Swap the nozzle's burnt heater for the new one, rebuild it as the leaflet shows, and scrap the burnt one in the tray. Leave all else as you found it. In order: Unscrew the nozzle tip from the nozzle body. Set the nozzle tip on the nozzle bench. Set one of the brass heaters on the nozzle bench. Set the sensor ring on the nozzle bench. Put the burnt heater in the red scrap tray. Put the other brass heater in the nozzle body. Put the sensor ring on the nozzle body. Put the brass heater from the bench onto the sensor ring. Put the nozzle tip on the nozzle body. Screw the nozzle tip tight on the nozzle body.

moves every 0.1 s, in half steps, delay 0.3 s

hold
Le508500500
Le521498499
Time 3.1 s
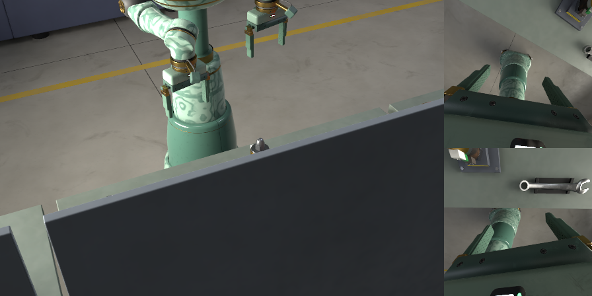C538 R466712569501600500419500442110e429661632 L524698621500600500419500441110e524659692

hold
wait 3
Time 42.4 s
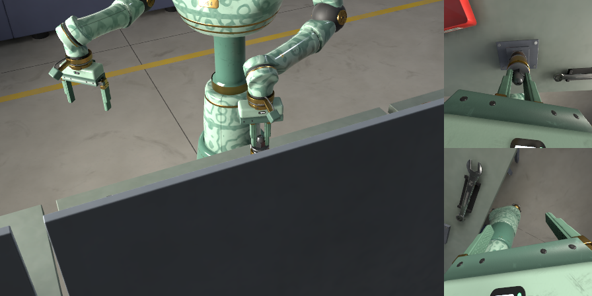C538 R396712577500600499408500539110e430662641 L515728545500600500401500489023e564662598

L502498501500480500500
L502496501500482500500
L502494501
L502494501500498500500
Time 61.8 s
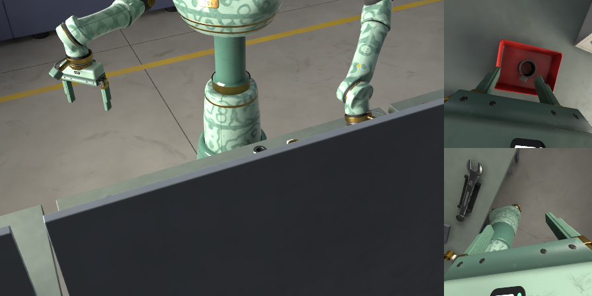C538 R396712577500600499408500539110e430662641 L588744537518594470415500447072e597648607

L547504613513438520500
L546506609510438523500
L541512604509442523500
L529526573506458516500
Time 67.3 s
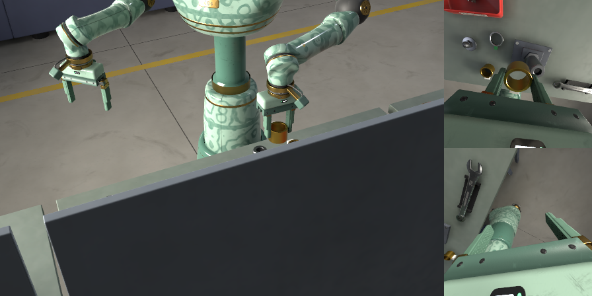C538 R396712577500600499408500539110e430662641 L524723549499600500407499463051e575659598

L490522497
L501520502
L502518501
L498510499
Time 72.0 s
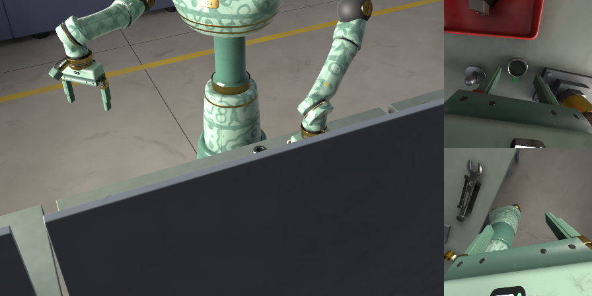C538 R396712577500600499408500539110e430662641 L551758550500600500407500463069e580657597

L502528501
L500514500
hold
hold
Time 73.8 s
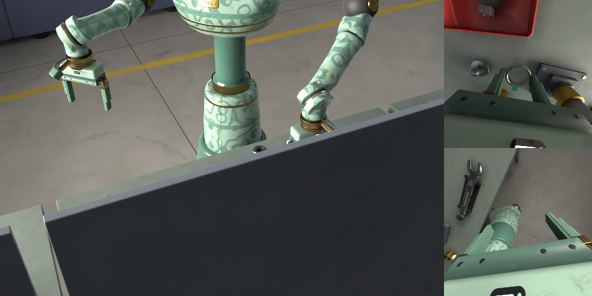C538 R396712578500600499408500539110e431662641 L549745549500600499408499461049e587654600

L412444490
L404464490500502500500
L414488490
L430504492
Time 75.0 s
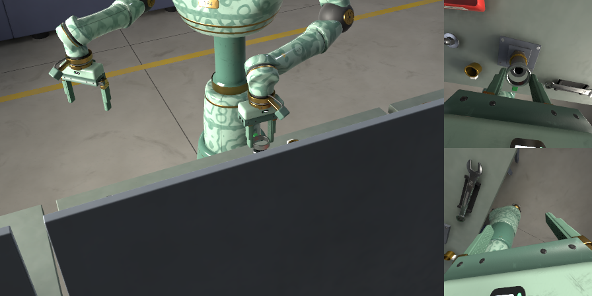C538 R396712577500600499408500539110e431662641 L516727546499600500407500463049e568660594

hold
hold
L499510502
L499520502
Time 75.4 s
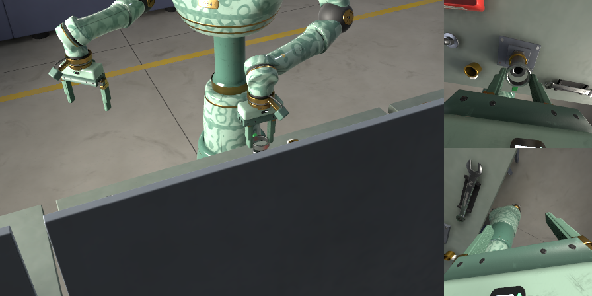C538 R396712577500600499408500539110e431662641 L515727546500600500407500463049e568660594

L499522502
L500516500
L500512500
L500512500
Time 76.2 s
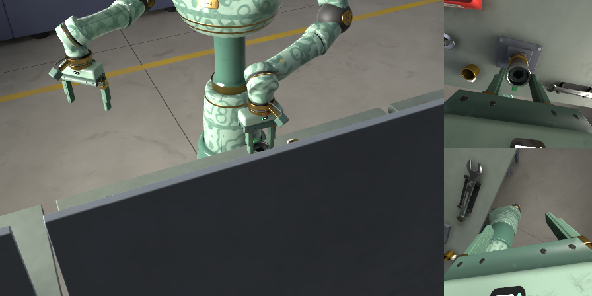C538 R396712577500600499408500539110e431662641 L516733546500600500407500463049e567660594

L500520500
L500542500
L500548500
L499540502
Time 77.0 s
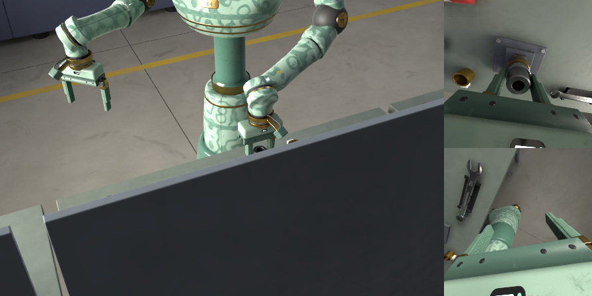C538 R396712577500600499408500539110e431662641 L515743546500600500407500463049e564661593

hold
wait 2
L501456502
L503416505e534496513
L517412521
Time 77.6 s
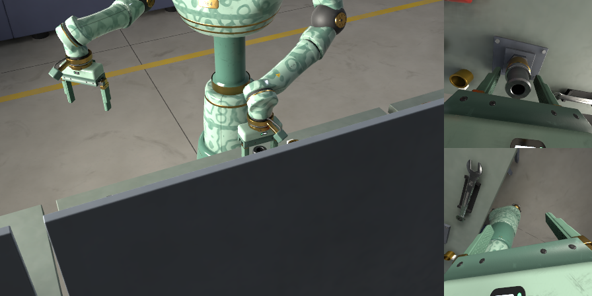C538 R396712577500600499408500539110e431662641 L515744546500600500407500463070e563661592

L533434540
L552464561
L563492576
L565518583
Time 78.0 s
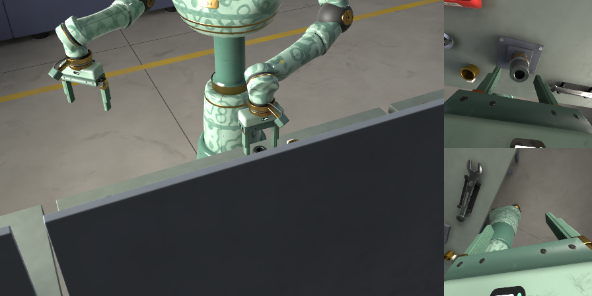C538 R396712577500600499408500539110e430662641 L516732547499600500407499463070e569660595

L564534581500500500503
L561546576
L558556573
L554562570
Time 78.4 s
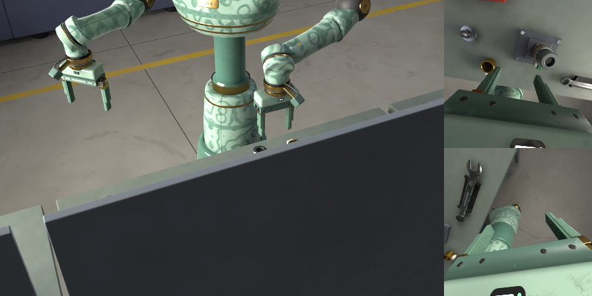C538 R396712577500600499408500539110e430662641 L530730564500600500407500463072e586655610

L548564562
L533560541
L517552521e492504498
L506536508e490506491
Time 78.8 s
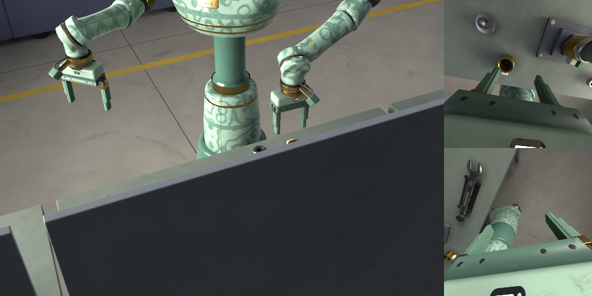C538 R396712577500600499408500539110e430662641 L542742578500600500407500463073e592651617

L501518502
L500506500
L499502502
hold
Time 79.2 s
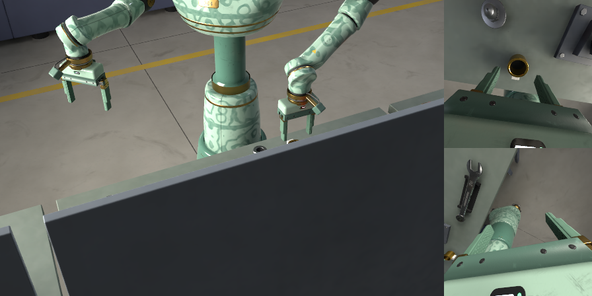C538 R396712577500600499408500539110e430662641 L545751583500600500407500463073e591652617

hold
hold
L501530502500494500500
L503558503500492500500
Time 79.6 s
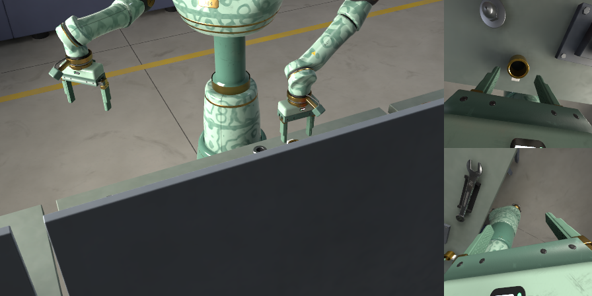C538 R396712577500600499408500539110e430662641 L545752583500600500407500463073e591652617

L501558502500494500500
L500540500
L500522500
hold
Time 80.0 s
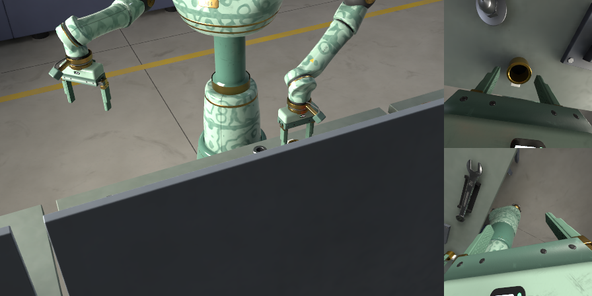C538 R396712577500600499408500539110e430662641 L546761583500600500408500460073e585655616

hold
L500498500500500500467
hold
hold
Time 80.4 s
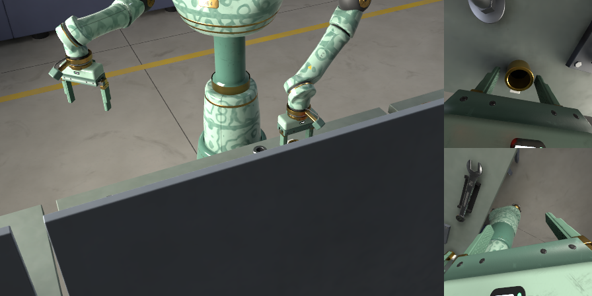C538 R396712577500600499408500539110e430662641 L545764583500600500409500459073e584656615

hold
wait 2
L500458500
L499418498
L491400487e546474512
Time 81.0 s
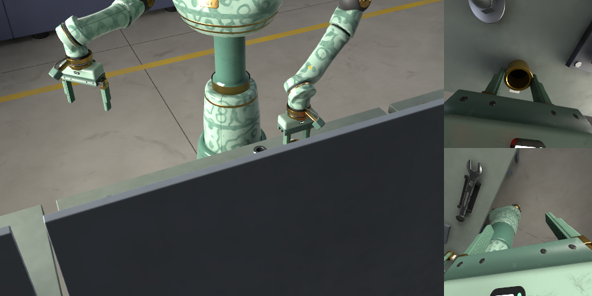C538 R396712577500600499408500539110e430662641 L545764583500600500409500459051e584656615

L480404474e530484497
L465416458e506498485
L456426445501502498500
L450432438
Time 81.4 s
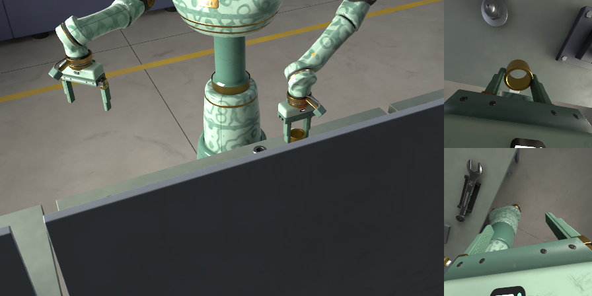C538 R396712578500600499408500539110e430662641 L544748582500600500409500460051e592651618

L448432437500502500500
L447438435
L445446432500504500500
L440460427
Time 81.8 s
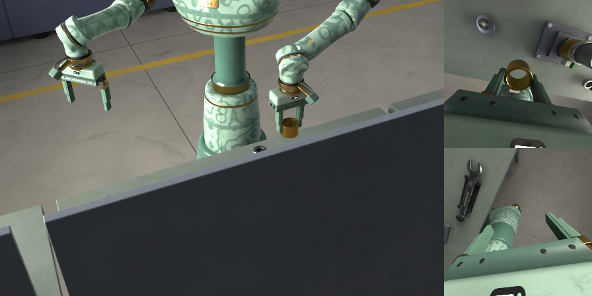C538 R396712577500600499408500539110e430662641 L535733570500600500408500460051e587654612

L439476424500502500500e440518437
L447494435
L460506448499502502500
L475508471
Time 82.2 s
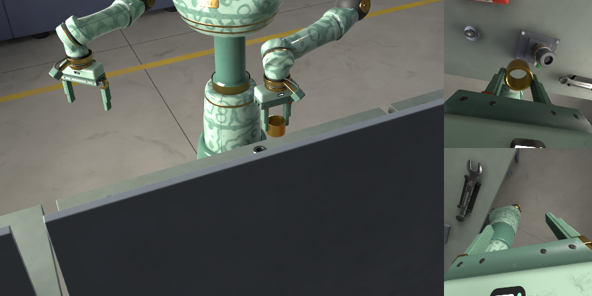C538 R396712577500600499408500539110e430662641 L523723556500600500407500462051e576659601

L488504484
L495500495
hold
hold
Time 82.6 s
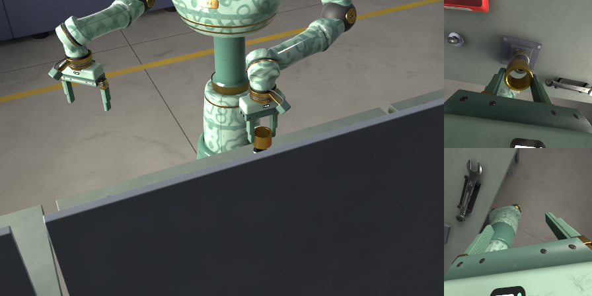C538 R396712577500600499408500539110e431662641 L516724546500600500407500463051e569660594

hold
hold
L499510502
L499520504
L499520504
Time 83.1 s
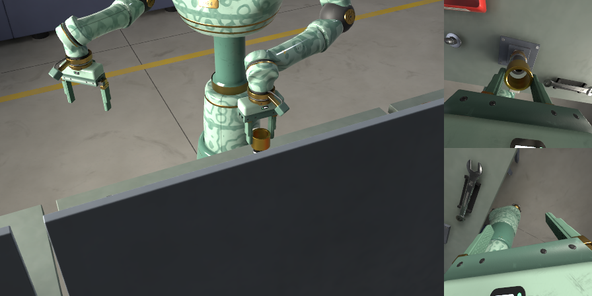C538 R396712577500600499408500539110e431662641 L515724546500600500407500463051e569660594

L499516502
L499514502
L500512500
hold
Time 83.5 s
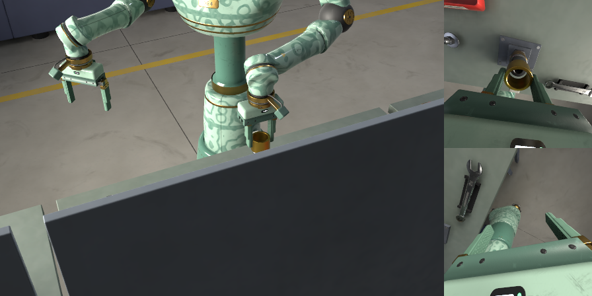C538 R396712577500600499408500539110e431662641 L515728546500600500407500463051e568660594

hold
hold
hold
L499522502
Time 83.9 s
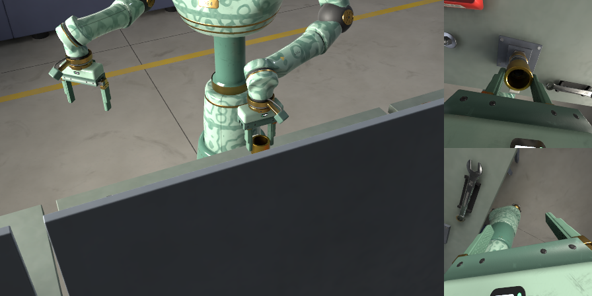C538 R396712577500600499408500539110e431662641 L515730546500600500407500463051e567660594

L499544502
L500540500
L500524500500500500521
L499510502
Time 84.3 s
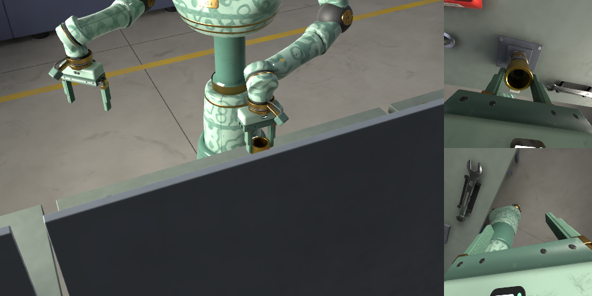C538 R396712577500600499408500539110e431662641 L515735546500600500407500463051e566660594

hold
hold
hold
hold
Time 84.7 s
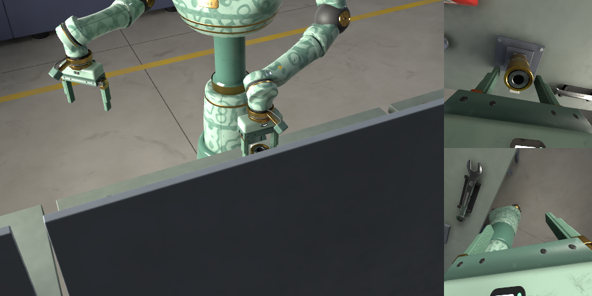C538 R396712577500600499408500539110e431662641 L515738546500600500407500463072e565660593

L508458502
L523422508
L556436523
L587476533
L604504539
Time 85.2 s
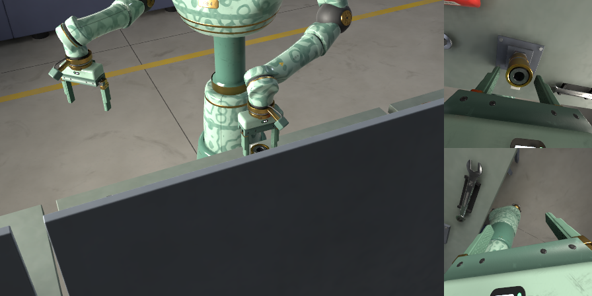C538 R396712577500600499408500539110e431662641 L516732546499600500407499463072e567660594

L604516539501500498464
L601524541
L597532540
L598538538
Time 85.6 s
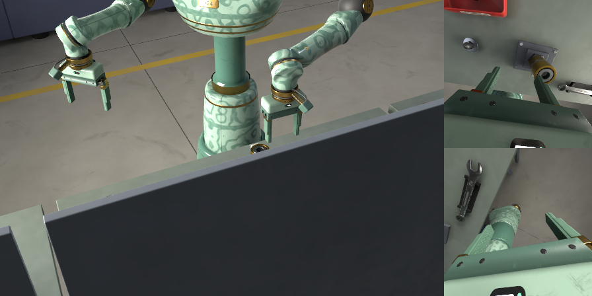C538 R396712577500600499408500539110e430662641 L534728553499600500407499463067e582657601

L598540538
L596544537
L586548535
L560550524
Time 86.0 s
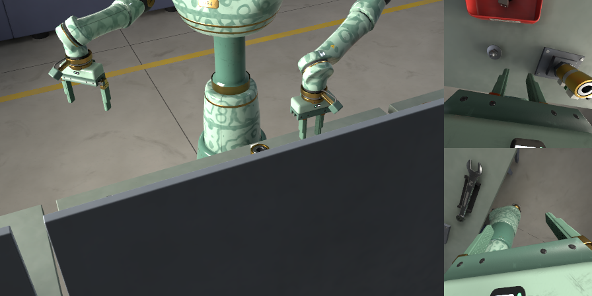C538 R396712577500600499408500539110e430662641 L554735561500600500407500463036e596649608

L530548512500500500500
L509534504
L503518503
L501508502
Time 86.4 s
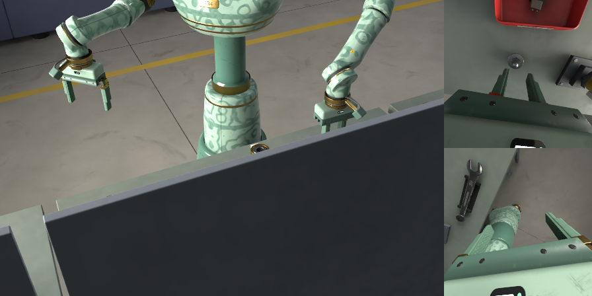C538 R396712577500600499408500539110e430662641 L569745567500600500407500463036e603644612

hold
hold
hold
hold
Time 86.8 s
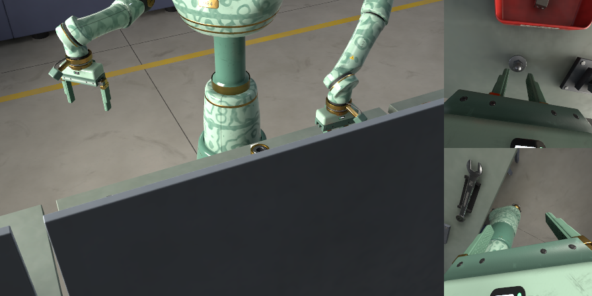C538 R396712577500600499408500539110e431662641 L570749567500600500407500463036e601646612

L502534501
L506566500500498500500
L504570499
L502554501
L500530500
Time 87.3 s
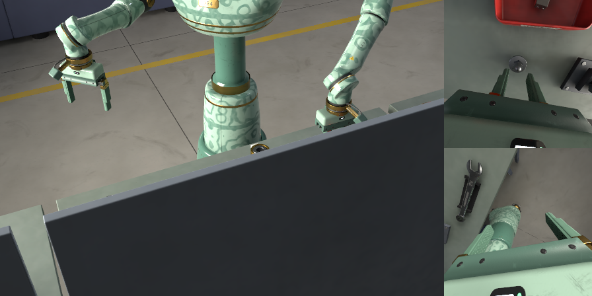C538 R396712577500600499408500539110e431662641 L570752567500600500407500463036e599647611

hold
hold
L502500501500500500475
hold
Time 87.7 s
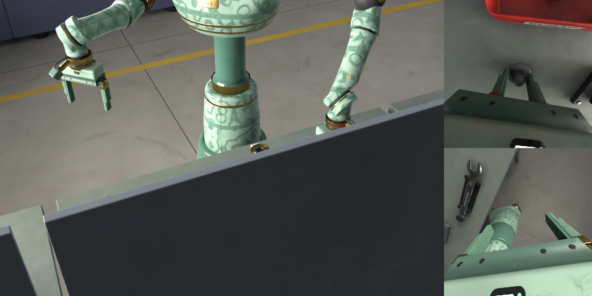C538 R396712577500600499408500539110e431662641 L571763567500600500407500462037e591652608

hold
hold
hold
hold
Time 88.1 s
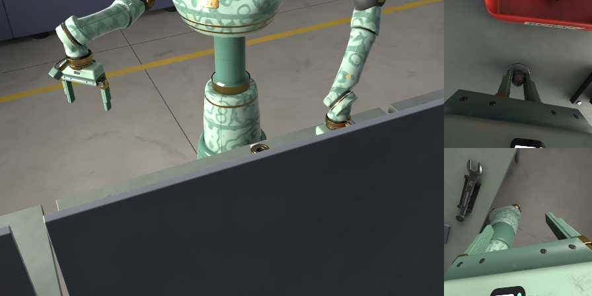C538 R396712577500600499408500539110e431662641 L571763567500600500407500462023e591652608

L498454499
L494408498500498500500
L476392490500488500500e553460518
L451404481500476500500e523482508
L427418471500464500500e489508503
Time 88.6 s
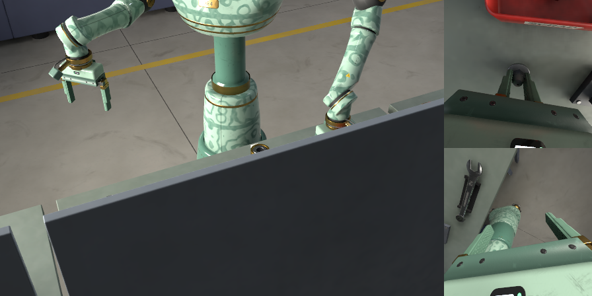C538 R396712577500600499408500539110e430662641 L571757567500600500407500462023e597648611

L412430465500458500500
L405438461500456500500
L405438461500454500500
L404440463500454500500
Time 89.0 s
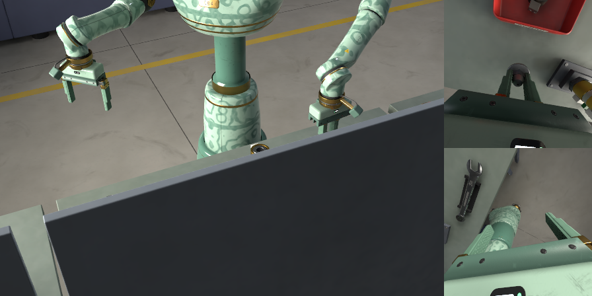C538 R396712577500600499408500539110e430662641 L562740564500600500414500449023e599646612

L404444463500456500500
L400458462500456500500
L398472461500456500500
L410492466500462500500
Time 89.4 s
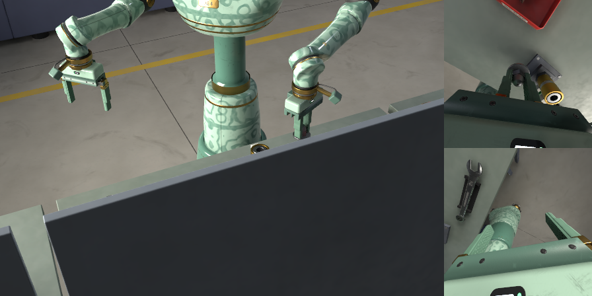C538 R396712577500600499408500539110e430662641 L542727556500600500436500423023e586655611

L426504473500470500500
L455508482498480501500
L477504492498490501500e484502490
L492500498
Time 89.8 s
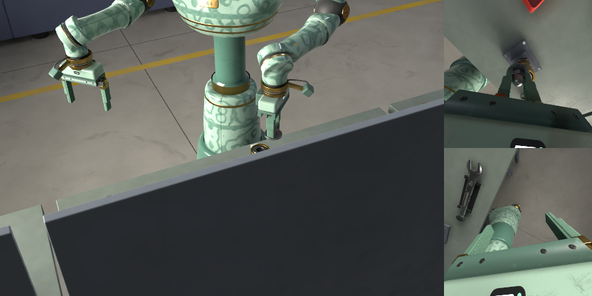C538 R396712577500600499408500539110e430662641 L520722547500600501464501407023e561663605

L498500499
hold
hold
hold
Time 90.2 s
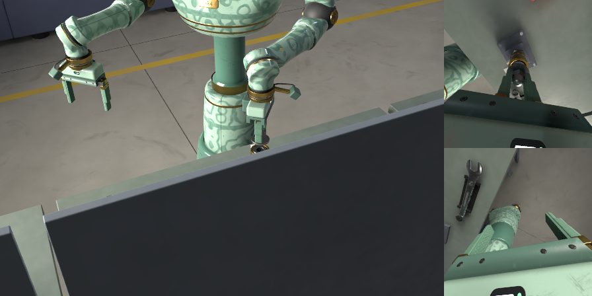C538 R396712577500600499408500539110e430662641 L516723546500600500471500404023e559663604

hold
L500498500500498500500
L500498500
L500504500500500500500
L499516502
